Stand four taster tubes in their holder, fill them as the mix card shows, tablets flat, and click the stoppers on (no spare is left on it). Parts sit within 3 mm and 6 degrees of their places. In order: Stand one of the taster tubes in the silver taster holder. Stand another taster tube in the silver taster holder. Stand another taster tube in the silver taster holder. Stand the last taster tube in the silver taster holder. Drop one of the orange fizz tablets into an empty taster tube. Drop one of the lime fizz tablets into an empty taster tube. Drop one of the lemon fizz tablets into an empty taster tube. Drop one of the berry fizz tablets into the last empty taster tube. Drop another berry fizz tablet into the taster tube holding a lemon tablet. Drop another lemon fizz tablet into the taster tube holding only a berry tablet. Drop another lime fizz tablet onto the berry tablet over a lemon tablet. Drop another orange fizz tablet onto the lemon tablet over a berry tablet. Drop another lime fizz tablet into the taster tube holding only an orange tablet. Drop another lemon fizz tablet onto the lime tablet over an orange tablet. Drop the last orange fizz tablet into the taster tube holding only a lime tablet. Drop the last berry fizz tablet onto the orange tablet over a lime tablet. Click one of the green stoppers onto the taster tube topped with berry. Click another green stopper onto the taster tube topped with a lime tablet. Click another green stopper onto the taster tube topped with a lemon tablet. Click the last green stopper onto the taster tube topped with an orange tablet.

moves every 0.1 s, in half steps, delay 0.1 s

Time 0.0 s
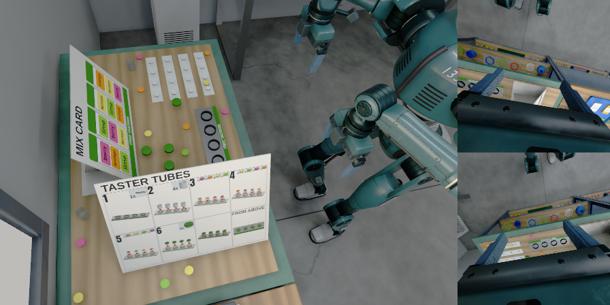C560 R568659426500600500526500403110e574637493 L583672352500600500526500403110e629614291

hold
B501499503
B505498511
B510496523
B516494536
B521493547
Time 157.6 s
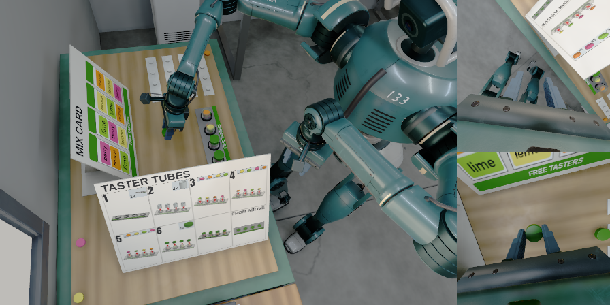C560 R473714392475597493474500597032e510637465 L558678345500600500424500565042e596614281

R599504544
R599508544
R592510540
R574520531
R548522520
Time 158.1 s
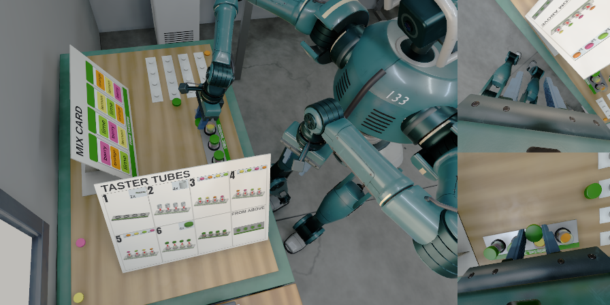C560 R498716403475597493474500597032e518639479 L558678345499600500424500565042e596614281

R524516511
hold
R500502500
hold
hold
hold
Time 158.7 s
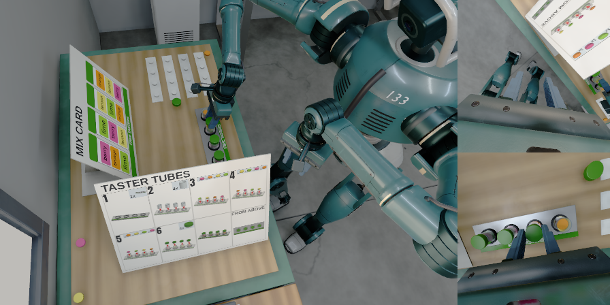C560 R502719405476597493474500597032e518640480 L558678345499600500424500565042e596614281

R500504500
R502510501
R502514501
R503514499
R501514498
R500514500
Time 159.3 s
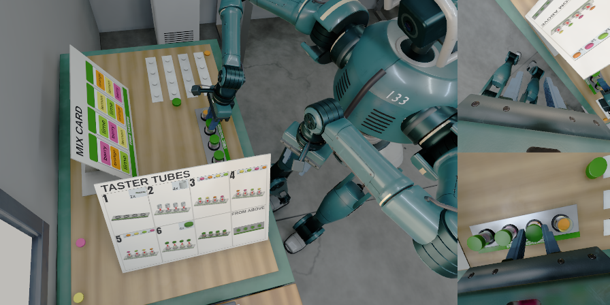C560 R503722405476597493474500597032e518641479 L558678345499600500424500565042e596614281

R500512500
R502514501e496498494
hold
hold
hold
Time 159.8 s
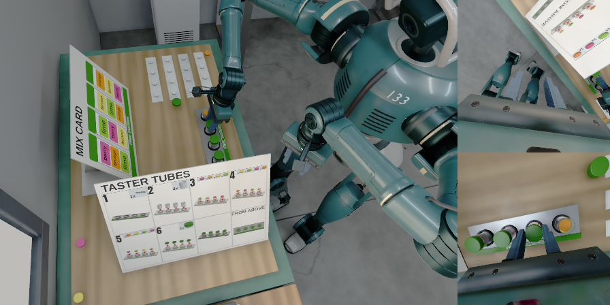C560 R502722405475597494474499597031e517640478 L558678345499600500424500565042e596614281

R502506501
R502500501499500497515
R502500501499500497509
R500500500
R500498500
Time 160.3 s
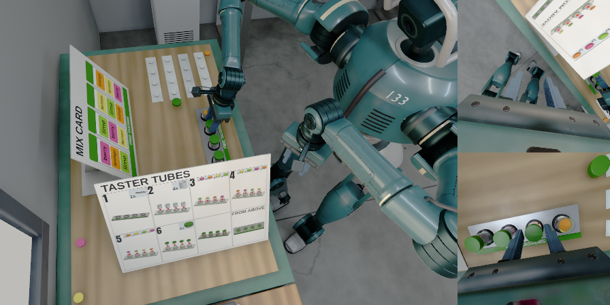C560 R503722405476597493474500597040e517640478 L558678345499600500424500565042e596614281

R500496500500500500509
R497480501
R494464506501500498500
R473464527502500494500
R448474549502500488500
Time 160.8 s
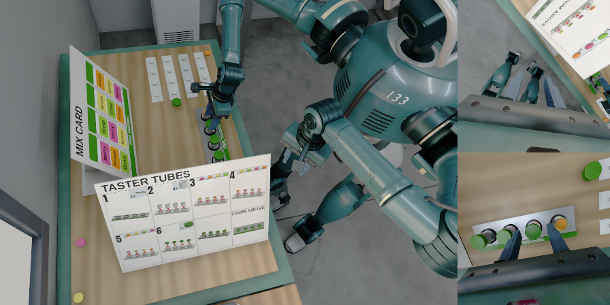C560 R500716408478597494474500597049e520639482 L558678345499600500424500565042e596614281

R435486564504500484500
R431492567504500484500
R429498568504500484500
R429502568504500484500
R432510565505500485500e493494489
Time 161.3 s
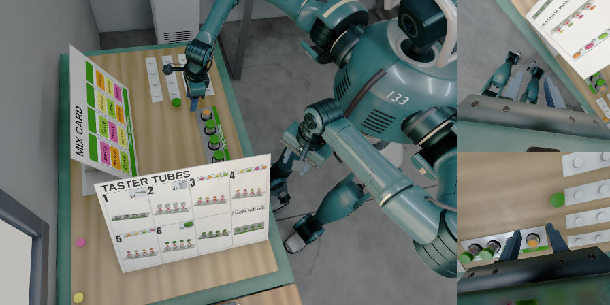C560 R482715425492600497474501597049e524639487 L558678345499600500424500565042e596614281

R440518559505500487500
R455524541503500491500
R474530525
R488520510
hold
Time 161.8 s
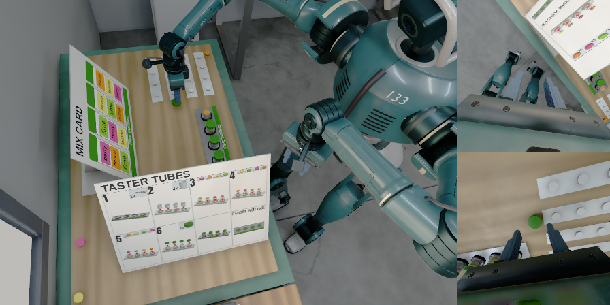C560 R472720434500600500474500597049e521639484 L558678345499600500424500565042e596614281

R500500500500500500500
hold
hold
R500518500
R499536502
R499546502
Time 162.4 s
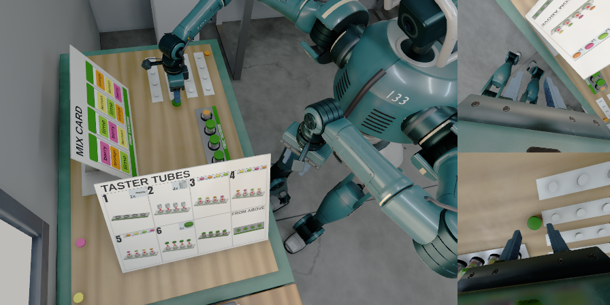C560 R472723434500600500474500597049e521640483 L558678345499600500424500565042e596614281

R498540499
R500530500
R500520500500500500472
R500510500500496500500
R500502500500494500500
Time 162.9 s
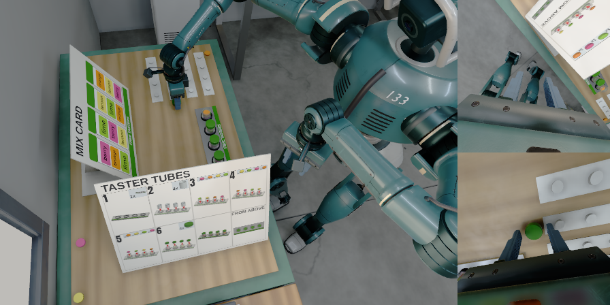C560 R471731434500600500474500597043e519642481 L558678345499600500424500565042e596614281

hold
hold
hold
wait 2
R502478501
R505454498
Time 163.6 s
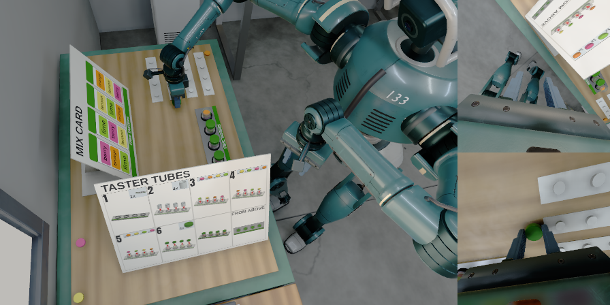C560 R471731434500600500472500596031e520641482 L558678345499600500424500565042e596614281

R521434488
R542428479
R565444466
R583470458
R589494453e509496505
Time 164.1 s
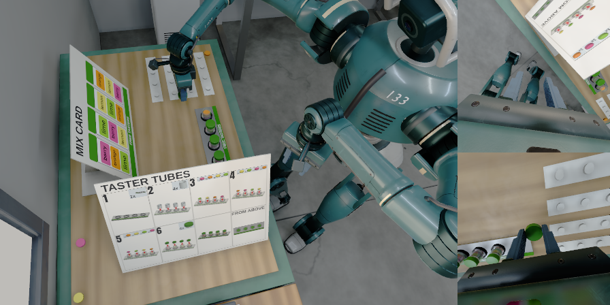C560 R482715429499600500472500596031e525639488 L558678345499600500424500565042e596614281

R586508457e502494501
R565518466
R542524479
R520518490
R508508496
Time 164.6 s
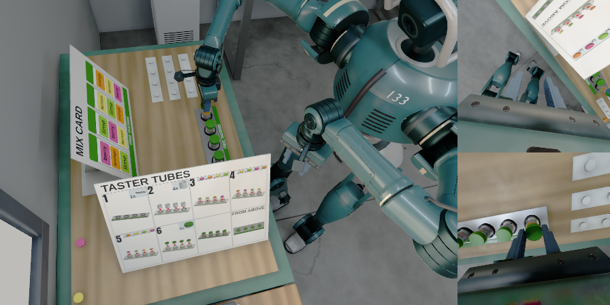C560 R499719421500600500472500596031e524639487 L558678345499600500424500565042e596614281

hold
hold
R498504499
R498508499
R498512499
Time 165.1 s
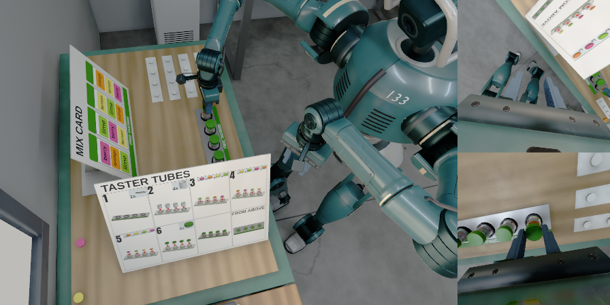C560 R499720420500600500472500596031e524639487 L558678345499600500424500565042e596614281

R500514500
R500514500
R499514502
R500512500
R500514500
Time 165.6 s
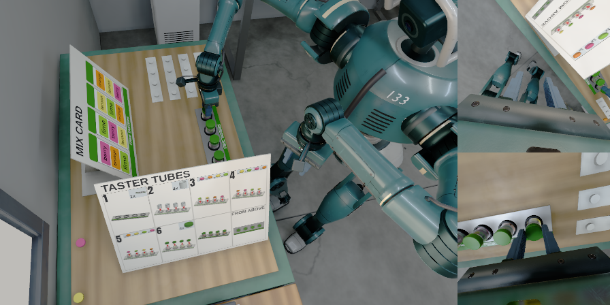C560 R499722420500600500471500596031e523639486 L558678345499600500424500565042e596614281

hold
R499514502500500500500
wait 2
R499508502
R499502502500500500515
R500500500500500500510
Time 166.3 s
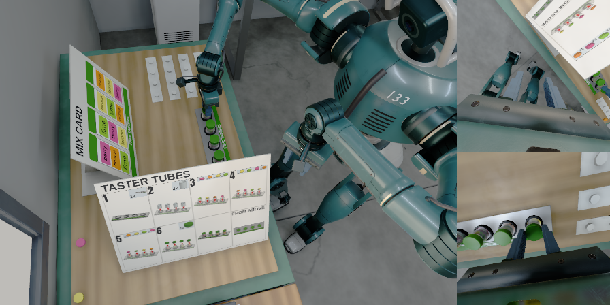C560 R499722420500600500471500596031e523639486 L558678345499600500424500565042e596614281

hold
hold
hold
hold
R500496500500500500528
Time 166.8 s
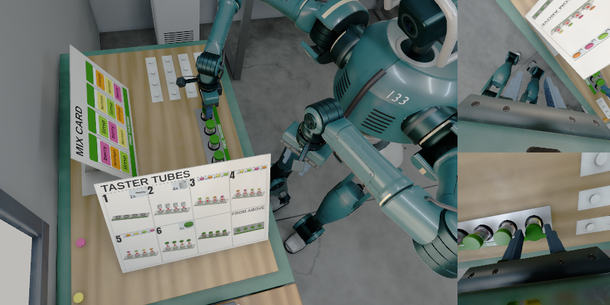C560 R499722420500600500471500596041e523639486 L558678345499600500424500565042e596614281

R502480501
R507460498
R526440492
R548428490
R562428486
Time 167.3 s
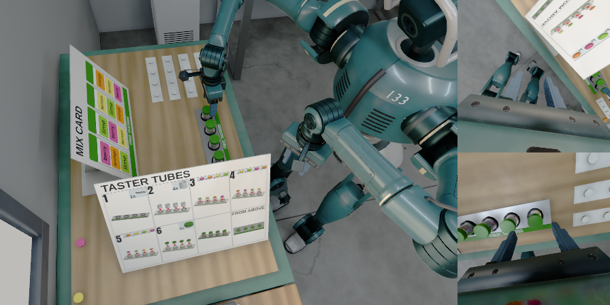C560 R505711419499600500471500596069e526638489 L558678345499600500424500565042e596614281

R563434484
R552448487
R537464492
R520482497
hold
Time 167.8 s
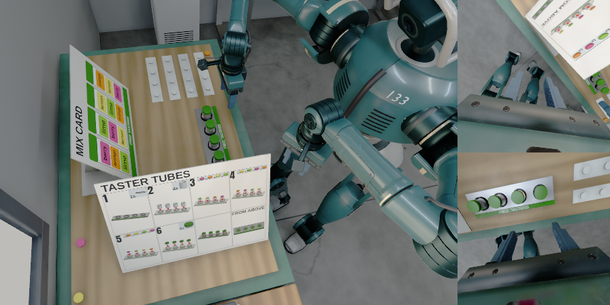C560 R516698417499600500471500596069e528636491 L558678345499600500424500565042e596614281

hold
hold
hold
hold
hold
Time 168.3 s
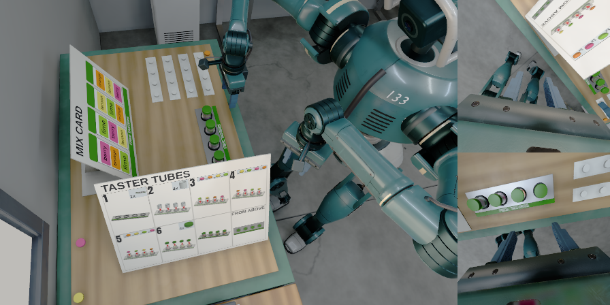C560 R516698417500600500471500596069e528636491 L558678345499600500424500565042e596614281

hold
hold
hold
hold
hold
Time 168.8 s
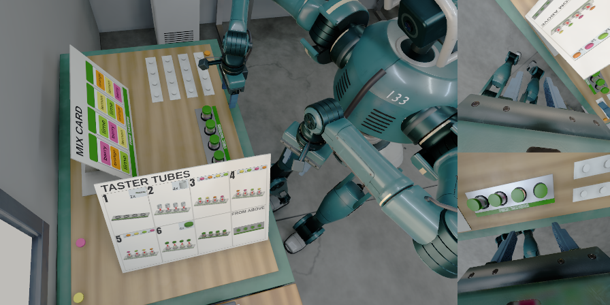C560 R516698417500600500471500596069e528636491 L558678345499600500424500565042e596614281

done
